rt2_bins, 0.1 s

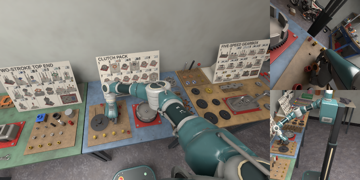R 452 51 810, -1 4 -100, -100 8 1, 17, tips 17 24 107, 17 68 108, 6 44 70, -10 40 62, -21 39 56. Base. Head -11 53. Camera 128 -15 1525, 59 -11 -80, -19 -98 0

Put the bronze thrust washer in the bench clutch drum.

0 128 123 138 128 128 123 250 128 128 128 128 128 128 128 128 127 128 128 127 127 128 127 128 128 128 128 128
